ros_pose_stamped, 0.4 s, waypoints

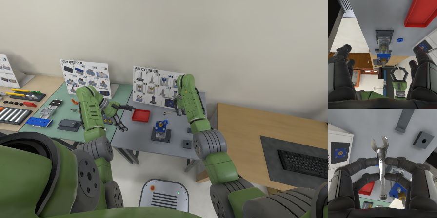R 570 -26 171, 0 2 -100, -94 -34 0, 10, tips 18 -14 130, 18 12 130, -18 12 130, -18 -12 130. L 449 281 202, 0 -65 -76, 100 0 0, 126, tips 18 74 147, 18 -74 147, -18 -74 147, -18 74 147. Base. Camera 106 12 827, 58 8 -81, 14 -99 0
right_pose: {position: {x: 0.5698, y: -0.0260, z: 0.1712}, orientation: {x: -0.819, y: 0.574, z: 0.008, w: 0.008}}
right_gripper: {position: 0.0099}
right_thumb: {thumb_x: 0.0184, thumb_y: -0.0137, thumb_z: 0.1302}
right_index: {index_x: 0.0184, index_y: 0.0122, index_z: 0.1302}
right_middle: {middle_x: -0.0184, middle_y: 0.0116, middle_z: 0.1301}
right_ring: {ring_x: -0.0184, ring_y: -0.0124, ring_z: 0.1303}
left_pose: {position: {x: 0.4492, y: 0.2806, z: 0.2015}, orientation: {x: 0.665, y: 0.663, z: -0.244, w: 0.242}}
left_gripper: {position: 0.1261}
left_thumb: {thumb_x: 0.0184, thumb_y: 0.0740, thumb_z: 0.1466}
left_index: {index_x: 0.0184, index_y: -0.0741, index_z: 0.1465}
left_middle: {middle_x: -0.0184, middle_y: -0.0741, middle_z: 0.1465}
left_ring: {ring_x: -0.0184, ring_y: 0.0741, ring_z: 0.1465}
base: {forward: 0.0000, left: 0.0000, turn_left: 0.000}

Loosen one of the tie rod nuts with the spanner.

right_pose: {position: {x: 0.5384, y: 0.0114, z: 0.1704}, orientation: {x: -0.860, y: 0.510, z: 0.012, w: 0.007}}
right_gripper: {position: 0.0000}
right_thumb: {thumb_x: 0.0184, thumb_y: -0.0112, thumb_z: 0.1288}
right_index: {index_x: 0.0184, index_y: 0.0075, index_z: 0.1280}
right_middle: {middle_x: -0.0184, middle_y: 0.0076, middle_z: 0.1280}
right_ring: {ring_x: -0.0184, ring_y: -0.0082, ring_z: 0.1280}
left_pose: {position: {x: 0.4495, y: 0.2807, z: 0.2014}, orientation: {x: 0.667, y: 0.662, z: -0.242, w: 0.242}}
base: {forward: 0.0002, left: 0.0004, turn_left: 0.000}
